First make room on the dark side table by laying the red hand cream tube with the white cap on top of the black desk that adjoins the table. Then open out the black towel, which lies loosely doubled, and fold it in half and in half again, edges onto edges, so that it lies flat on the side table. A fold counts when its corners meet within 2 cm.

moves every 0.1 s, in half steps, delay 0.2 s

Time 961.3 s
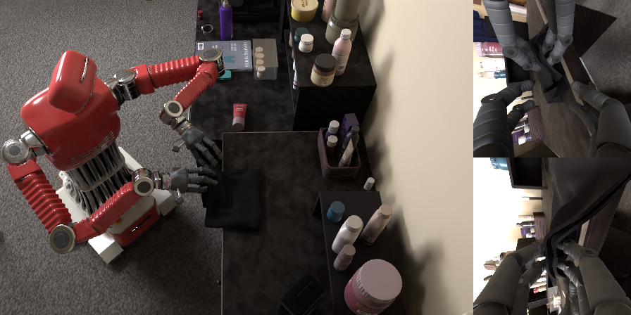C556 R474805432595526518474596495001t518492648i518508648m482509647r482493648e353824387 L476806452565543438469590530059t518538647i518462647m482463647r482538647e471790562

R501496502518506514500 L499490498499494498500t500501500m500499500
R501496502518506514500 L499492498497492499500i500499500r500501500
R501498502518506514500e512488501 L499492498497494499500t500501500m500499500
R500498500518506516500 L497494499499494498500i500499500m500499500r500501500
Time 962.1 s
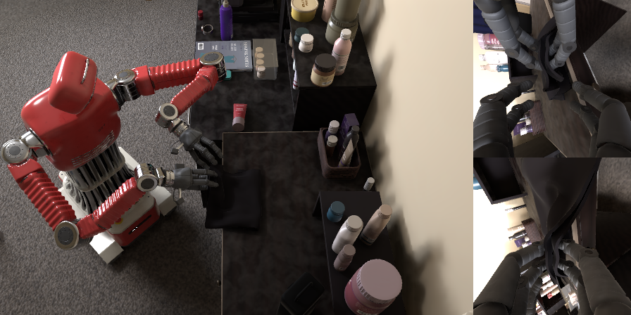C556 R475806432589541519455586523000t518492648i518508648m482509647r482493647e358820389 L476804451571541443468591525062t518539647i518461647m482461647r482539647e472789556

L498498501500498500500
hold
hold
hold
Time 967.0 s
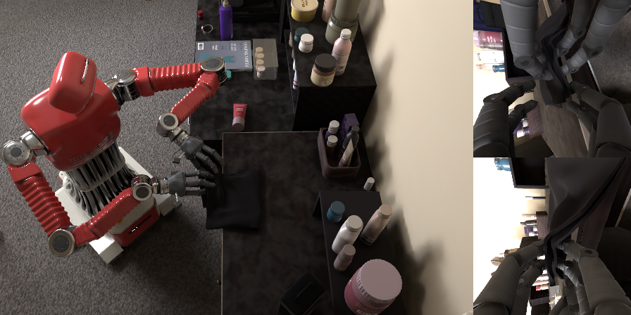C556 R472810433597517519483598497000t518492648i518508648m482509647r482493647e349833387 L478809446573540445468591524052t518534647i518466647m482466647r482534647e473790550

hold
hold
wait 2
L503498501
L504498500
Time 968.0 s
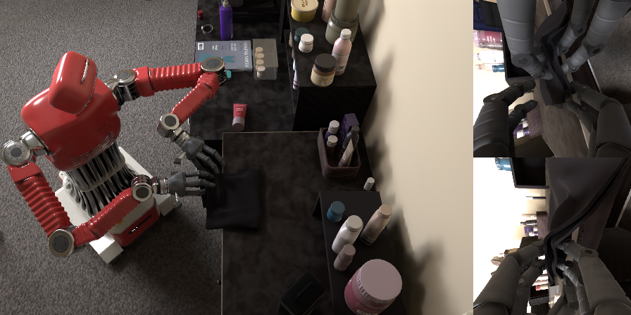C556 R472810433597517519483598497000t518492648i518508648m482509647r482493647e349832387 L478809446573540445468592524052t518534647i518466647m482466647r482534647e473790550

L495490504t500498500i500502500m500502500r500498500
L495492504t500496500i500504500m500504500r500496500
L495494504t500496501i500503501m500503501r500497501
L494496505t500494500
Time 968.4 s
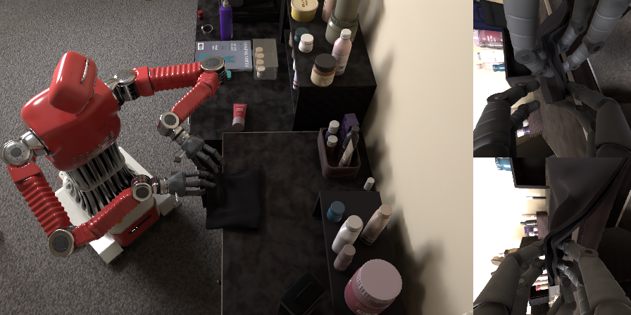C556 R472810433597517519483598497000t518492648i518508648m482509647r482493647e349832387 L478809447573540445468591524041t518529646i518472646m482472646r482528646e473790551

L494498505t500495500i500505500m500505500r500495500
Lt500494500i500505500m500505500r500495500
L496500502t500495500i500505500m500505500r500495500
L495502503t500495500i500505500m500505500r500495500
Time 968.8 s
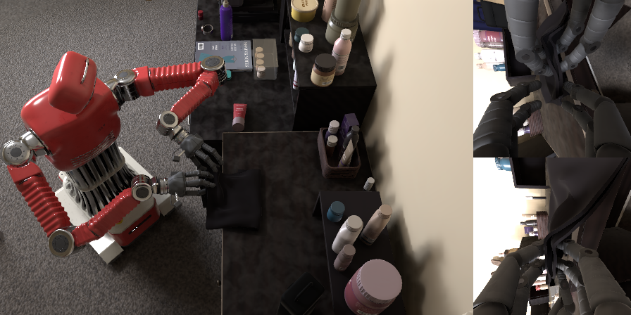C556 R472810433597517519483598497000t518492648i518508648m482509647r482493647e349832387 L477809448573540445468592524032t518524647i518476647m482476647r482524647e473790551

L495504503t500495500i500505500m500505500r500495500
L497504504t500495500i500505500m500505500r500495500
L499502503t500495500i500505500m500505500r500495500
L499502503t500495500i500505500m500505500r500495500
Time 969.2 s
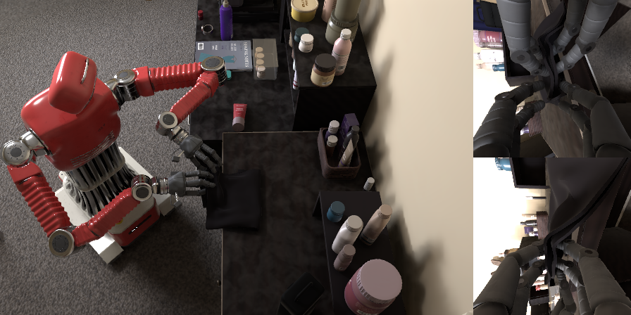C556 R472810433597517519483598497000t518492648i518508648m482509647r482493647e349832387 L477810448573540445468592524020t518518647i518482647m482482647r482518647e473791551

L496502502t500495500i500505500m500505500r500495500
L496500502t500495500i500505500m500505500r500495500
Lt500494500i500505500m500505500r500495500
Lt500494500i500506500m500505500r500495500
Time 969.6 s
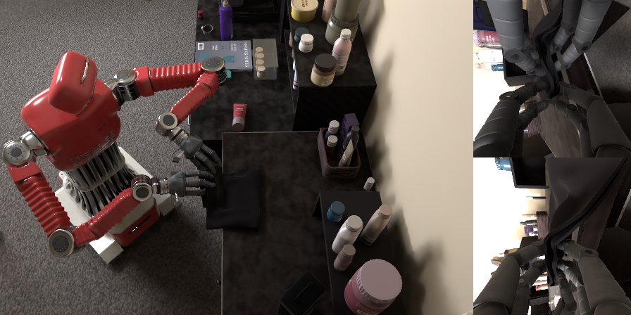C556 R472810433597517519483598497000t518492648i518508648m482509647r482493647e349832387 L476811448573540445468591524010t518512647i518486647m482487647r482513647e473791551

Lt500494499i500507499m500505500r500495500
Lt500493499i500509499m500505500r500495500
Lt500496499i500504498m500505500r500495500
Lt500497499m500506500r500494500
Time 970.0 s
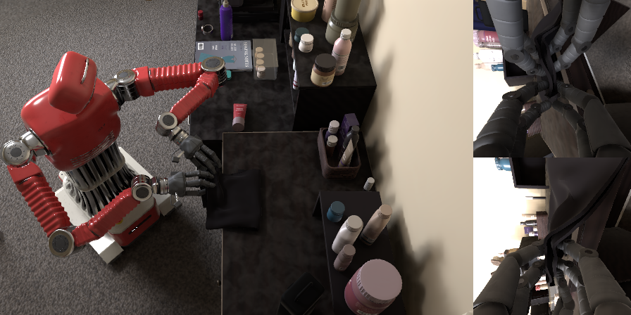C556 R472810433597517519483598497000t518492648i518508648m482509647r482493647e349832387 L476811448573540445468592524006t518509648i518487648m482492647r482507647e473791551

L498498501m500507499r500493499
Lt500487494i500521492m500515492r500485492
Lt500478488i500533483m500528482r500473482
Lt500472483i500541475m500536474r500465474
Lm500535475
Lm500534476r500466476
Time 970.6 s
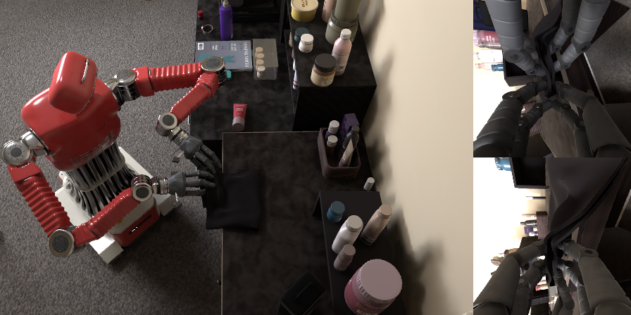C556 R472810433597518519483598497000t518492648i518508648m482509647r482493647e349832387 L476811448574540445468592524002t518506647i518488648m482495647r482505647e473791551

hold
L495498504
L492496506
L490496507500498500500
L487496506
L486494507
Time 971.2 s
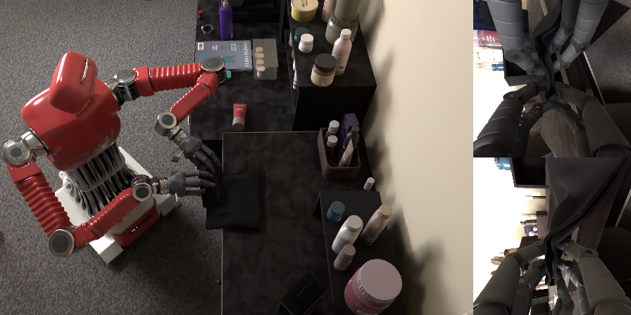C556 R472810433597518519483598497000t518492648i518508648m482509647r482493647e349832387 L476811449574540446468592524001t518506647i518489648m482495647r482505647e473791551

L486494507
L487494506500500500500
hold
Lt500478487i500536479m500530480r500470480
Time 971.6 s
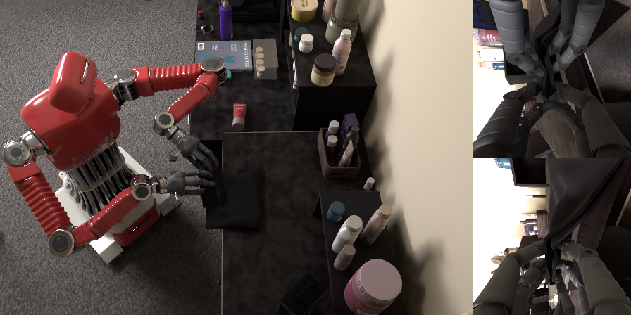C556 R472810434596517520483598497000t518492648i518508648m482509647r482493647e349832387 L474811450574540446468592523001t518505647i518488648m482495647r482505647e474791550

L495492503t500487493i500525489m500518490r500482490
L496488502t500500498i500508497m500501498r500499498
L496486502t500504500i500503499m500496500r500504500
L499486503t500502499i500504498
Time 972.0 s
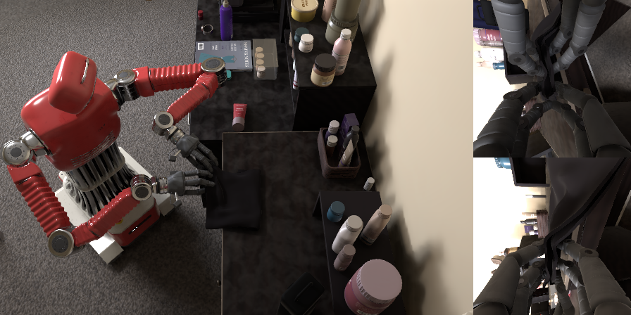C556 R472810433596517520483599497000t518492648i518508648m482509647r482493647e349832387 L474810450575540447467592523002t518506647i518488649m482495647r482505647e474791550

L501486502500500500500t500503499i500501497m500494500r500506500
L503488501t500506498i500496497m500492500r500508500
Lt500510498i500491497m500490500r500510500
Lt501513498i500487499m500489500r500511500
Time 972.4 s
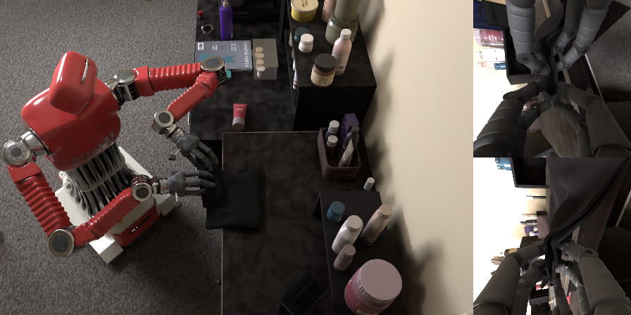C556 R472810433597517519483598497000t518492648i518508648m482509647r482493647e349832387 L474808449574540447467592523007t518512647i518489647m482490647r482510647e473790550

Lt500508500i500491501
Lt500502501
hold
Lm500499500
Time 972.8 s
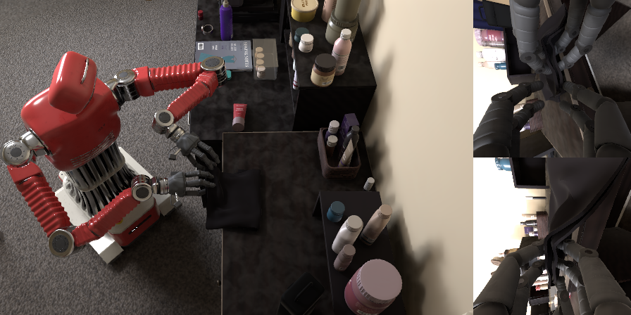C556 R472810433597517519483598497000t518492648i518508648m482509647r482493647e349832387 L474808449574540447467592523031t519525645i518478646m482479647r482521646e473790550

hold
Lt500501500i500499500m500498500r500502500
L497500504t500505500i500496500m500495500r500505500
R501492502 L497504508t500501500i500499500m500499500r500501500
R503484501498500505500 L502496508t500503500i500497500m500496500r500504500
R504472500497500512500 L504482505t500501500m500499500r500501500
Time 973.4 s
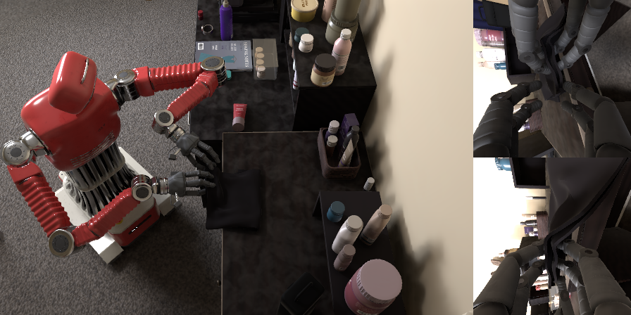C556 R472810433597517519483598497000t518492648i518508648m482509647r482493647e349832387 L474808450574540447467592523034t518525646i518475646m482475647r482525647e473790550

R504466500496500515500 L503474501500502500500t500505500i500495500m500495500r500505500
R504464500496500515500 L501472502t500501500i500499500m500499500r500501500
R504466500497500517500 L502472504500502500500t500503500i500496500m500496500r500504500
R504466500497502517500 L504472503t500501500i500499500m500499500r500501500
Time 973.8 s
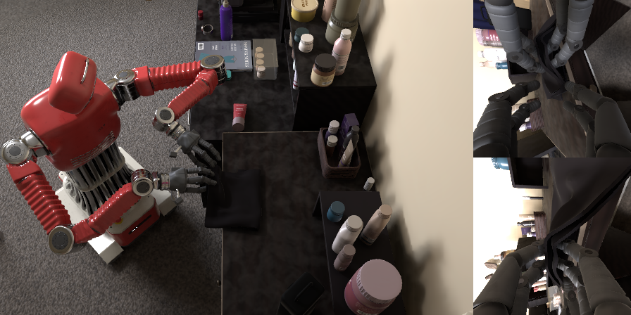C556 R474805433595526518474597495000t518492648i518508648m482509647r482493647e352825386 L475805451574540446467592524040t518528646i518472646m482472647r482528647e473789552

R505466502496502515500 L503472501t500504500i500496500m500495500r500505500e498484505
R507464501496500515500 L503470501t500501500i500499500m500499500r500501500
R507462501496500515500 L501468502t500504500i500496500m500496500r500504500
R507466501497500517500 L503470501t500501500i500499500m500499500r500501500
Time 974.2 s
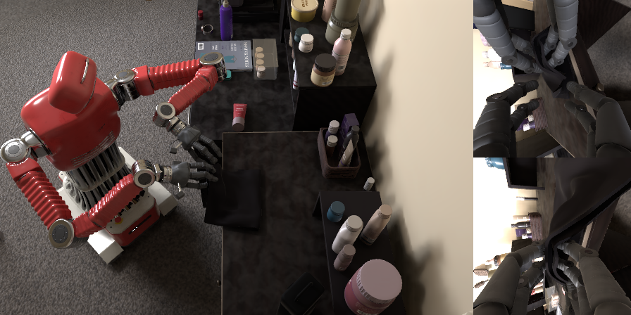C556 R475798432591538517463593493000t518492648i518508648m482509647r482493647e357814386 L476799451574540446468592524045t518531646i518470646m482469647r482531647e473786553

R506466499498500514500 L504470500t500503500i500497500m500497500r500503500
R506464499498500514500 L503472501
R504474500498500510500 L501478502i500498500
R501488502498500505500
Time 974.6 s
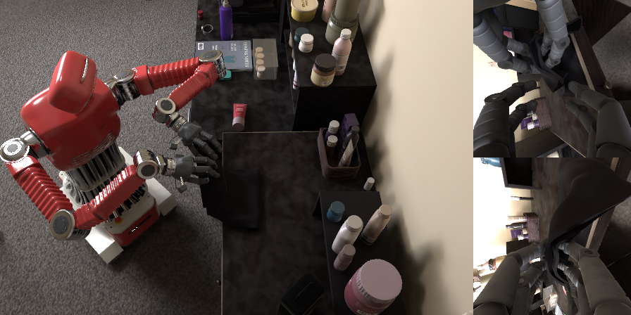C556 R477792432586548516453588491000t518492648i518508648m482509647r482494647e361803389 L477794451574540446467591524049t518533646i518468646m482467647r482533647e472783553

hold
hold
hold
hold
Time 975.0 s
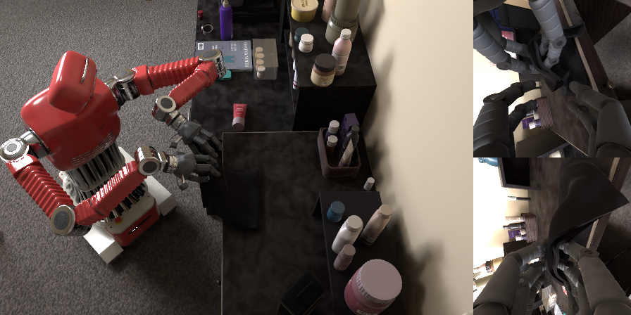C556 R477790432584552516449586490000t518492648i518508648m482509647r482494647e363798390 L477792451574540446467591524052t518534646i518466646m482466647r482534647e472783553

hold
hold
L498498501498500501500
L502500499492496506500
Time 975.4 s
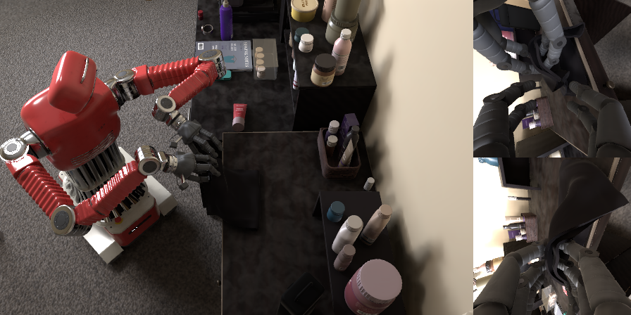C556 R477790432584552516449586490000t518492648i518508648m482509647r482494647e363798390 L477792451574540446468591524052t518534646i518466646m482466647r482534647e472783553

L505500497485492510500
L506502495482490513500
L505504496484492512500
L506500493490494507500
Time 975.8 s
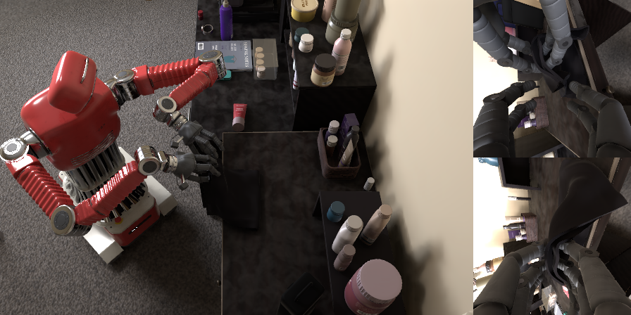C556 R477790432584552516449586490000t518492648i518508648m482509647r482494647e363798390 L478793450574540445462591515052t518534646i518466646m482466647r482534647e472784553

L506496490495498503500
L506494488
L505492491t500499500i500501500m500501500r500499500
L500490496t500497500i500505500m500505499r500495499
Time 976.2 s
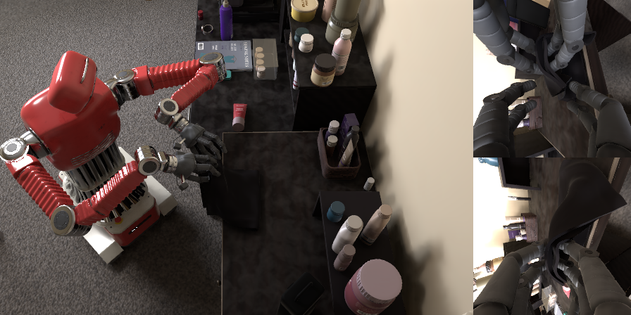C556 R477790432584552516449586490000t518492648i518508648m482509647r482494647e363798390 L479793448573540445457590508052t518534646i518466646m482466647r482534647e473785552

L498488501t500499500i500501500m500502500r500499500
L499488503i500501500r500499500
L499488503t500494499i500507499m500508499r500493499
L498490501t500499500i500501500m500501500r500499500
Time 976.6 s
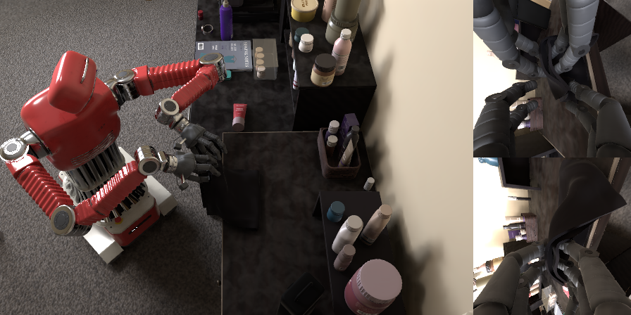C556 R477790432584552516449586490000t518492648i518508648m482509647r482494647e363798390 L480792447573540445457590508048t518532646i518469646m482469646r482531646e473785551

L496492502t500496500i500504500m500504500r500496500
L495492503i500502500m500503500r500498500
L495494504t500492499i500511498m500511498r500489498
L495496504t500499500i500502500m500502500r500499500
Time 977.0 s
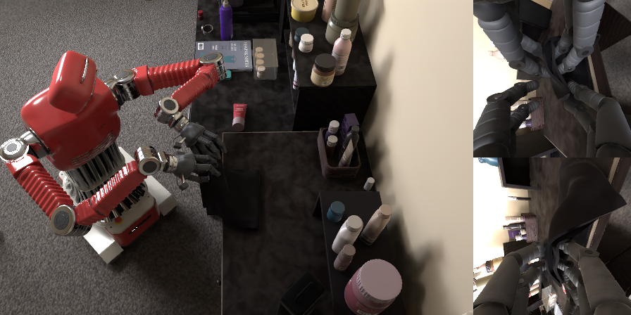C556 R477790432584552516449586490000t518492648i518508648m482509647r482494647e363798390 L479790447573540445457590508042t518529646i518472646m482472646r482528646e473784551

L495496504t500497501i500503501m500502501r500497501
L495496503t500499500i500500501m500501500r500500501
L495496504t500492498i500510497m500511497r500490497
Lt500498500i500501500m500501500r500499500
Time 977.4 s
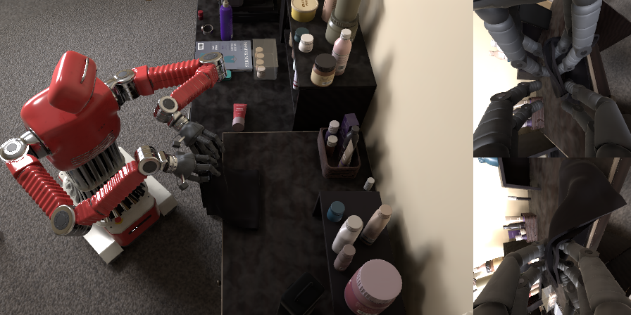C556 R477790432584552516449586490000t518492648i518508648m482509647r482494647e363798390 L479790448573540445457590508033t518526647i518476646m482477647r482524646e473784551

Lt500497499i500504499m500504499r500496499
Lt500502501i500496502m500494502r500504502
Li500497501
hold
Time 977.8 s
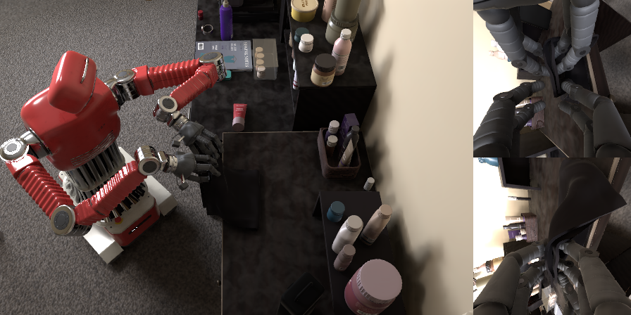C556 R477790432584552516449586490000t518492648i518508648m482509647r482494647e363798390 L478790448573540445457590508025t518521646i518481645m482482645r482520645e473784551

hold
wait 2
R499496503500500504500 L498500501500500496500i500499500r500501500
R499494503498500510500 L498502501500502491500t500501500i500498500m500499500r500502500
R501494502496500511500 L501504502501504488500
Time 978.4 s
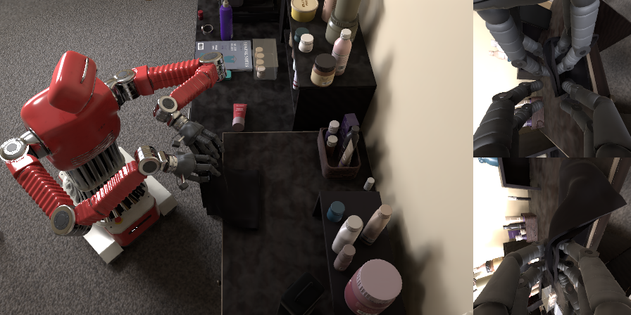C556 R477790432584552516449586490000t518492648i518508648m482509647r482494647e363798390 L478790448573540445457590508029t518523646i518478646m482478647r482522647e473784551

R501494502498500510500 L501502502498502487500
R501496502498500510500 L501500502498502487500m500499500
R500494500496500511500 L501498502499502489500
R499494503497500512500 L501496502499502489500
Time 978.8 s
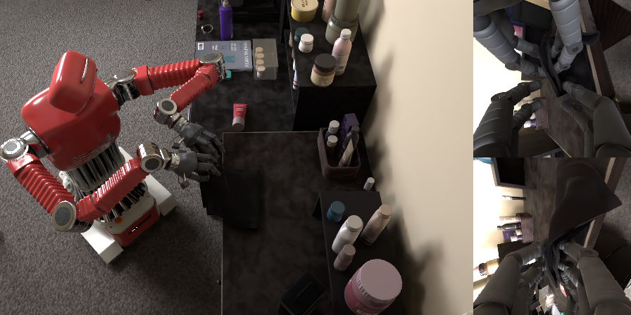C556 R477790432580558515443582489000t518492648i518508648m482509647r482494647e365795392 L479791448576534444464593508031t518523646i518476646m482477647r482524647e473785552

R499494503499500512500 L501496502498502487500
R501496502498500510500 L504498503497502488500
R499496503498500510500 L504498503497502488500
hold
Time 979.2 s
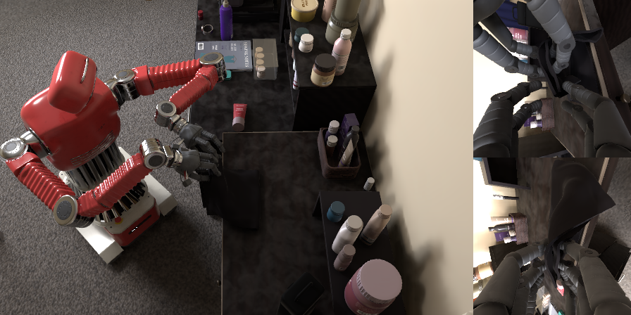C556 R478789432575565514436576488000t518492647i518508648m482509647r482494647e367790395 L479791448577527443473596508031t518523646i518476646m482476647r482524647e473786553

L498496501
hold
hold
hold
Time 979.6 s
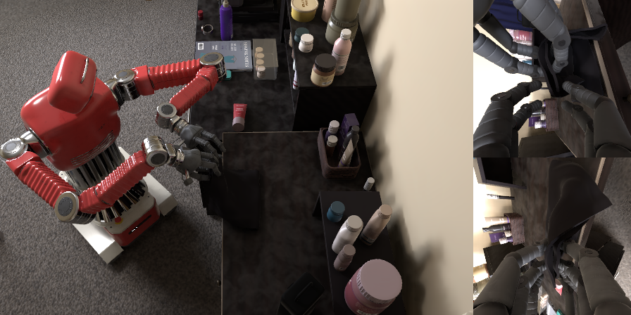C556 R478789432572568514433573487000t518492647i518508648m482509647r482494647e369788397 L480791448578522442478597507031t518523646i518476646m482476647r482524647e473788554

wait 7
L494494501
L492492502
L492490502
L490490502e498488496
L490490502
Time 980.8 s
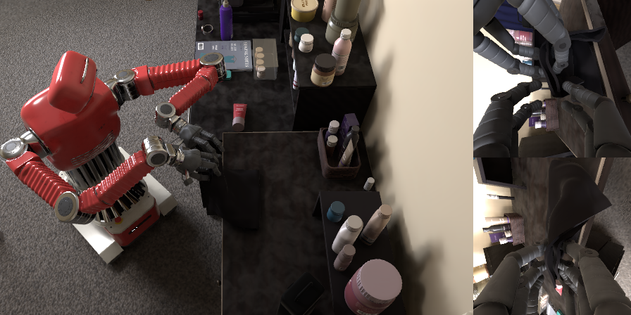C556 R478789432572568514433573487000t518492647i518508648m482509647r482494647e368788397 L479790448578522442478597507031t518523646i518476646m482476647r482524647e473787553

R498496501 L490490502
L492494502
L492492502
hold
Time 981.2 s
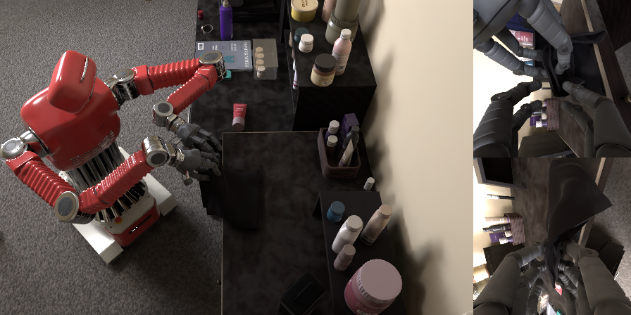C556 R478790432572568514433573487000t518492647i518508648m482509647r482494647e368788397 L477789449578522442478597507031t518523646i518476646m482476647r482524647e472785553

hold
hold
R501498502 L493504512504502500500
R501500502 L487510524508504503500
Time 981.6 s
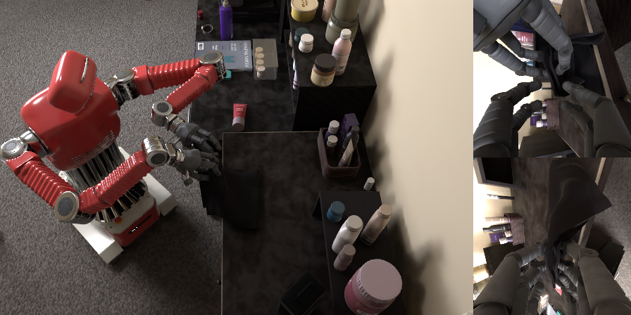C556 R478789432572568514433573487000t518492647i518508648m482509647r482494647e368788397 L477788449578522442478597507031t518523646i518476646m482476647r482524647e472785552

R494510501500500491500 L491514522509506505500
R488522499502500481500 L494516512509508505500
R487528495505500478500 L496520506509508505500
R486528498505500478500 L495522509509508505500
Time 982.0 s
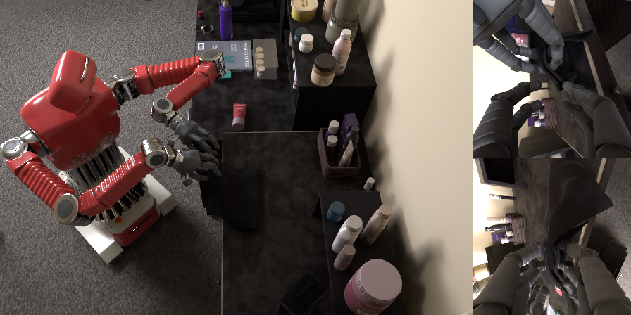C556 R477791432575564514437577488000t518492647i518508648m482509647r482494647e368790396 L475791452575527440476596514031t518523646i518476646m482476647r482524647e472785556

R485528501505500478500 L495522509509508505500
R487526500505500478500 L496520506509506505500
R491526500504500480500 L498522505508506503500
R493522499502500481500 L496520502506506504500
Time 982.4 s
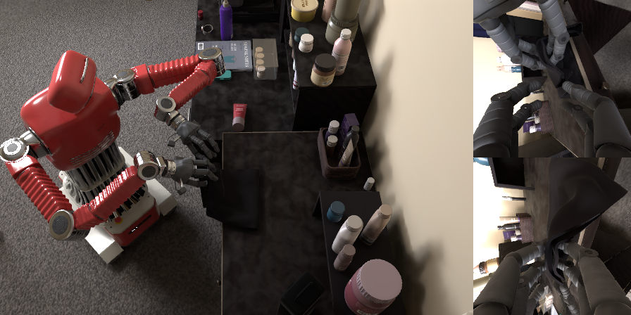C556 R475798432585550516451587491000t518492648i518508648m482509647r482494647e361803388 L474797454571534438474594522031t518523646i518476646m482476647r482524647e471787561

R492524502502500481500 L498522501504504505500
R492524502505498482500 L497522499504504505500
R491524500505498482500 L498522501504504505500
R491522500502500481500e477548493 L496520500503504505500
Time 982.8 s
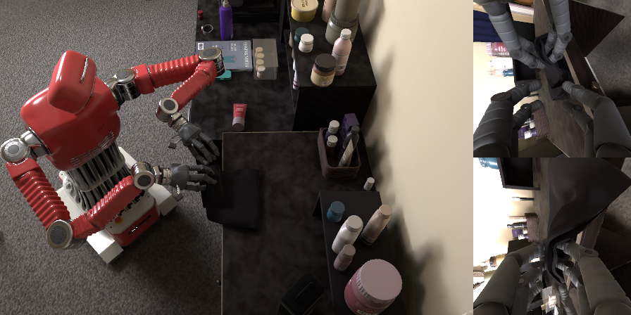C556 R473803432591537517464593493000t518492648i518508648m482509647r482494647e355814385 L474803453567539437472592527031t518523646i518476646m482476647r482524647e471789563

R494522501503500483500 L497516499e500504504
R497520499502500486500 L500512500
R496514502502500486500 L498508501502500499500
R496520502502500486500 L496514502503500501500
